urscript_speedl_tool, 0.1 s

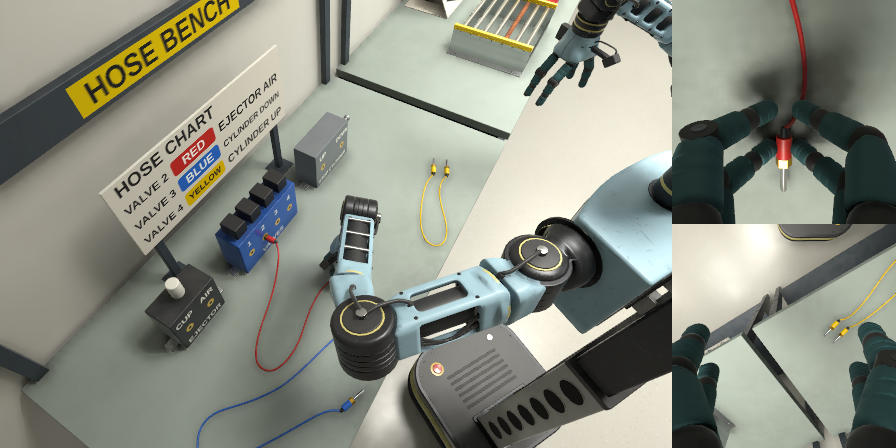R 504 599 792, 0 100 0, -87 0 -48, 112, tips 19 -66 131, 19 66 131, -19 66 131, -19 -66 131. L 25 897 467, -12 99 -11, -71 0 71, 10, tips 19 14 129, 19 -12 129, -19 -13 129, -19 13 129. Base. Camera 913, 1 82 57, 100 -1 0

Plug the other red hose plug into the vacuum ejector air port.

speedl(in_tool([0.000, 0.000, 0.000, 0.00, 0.00, 0.00]), a=5) # right
rq_move(0) # right
set_thumb([0.000, 0.000, 0.000]) # right
set_index([0.000, 0.000, 0.000]) # right
set_middle([0.000, 0.000, 0.000]) # right
set_ring([0.000, 0.000, 0.000]) # right
speedl(in_tool([0.000, 0.000, 0.000, 0.00, 0.00, 0.00]), a=5) # left
rq_move(255) # left
set_thumb([0.000, 0.000, 0.000]) # left
set_index([0.000, 0.000, 0.000]) # left
set_middle([0.000, 0.000, 0.000]) # left
set_ring([0.000, 0.000, 0.000]) # left
set_base([0.000, 0.000, 0.00])
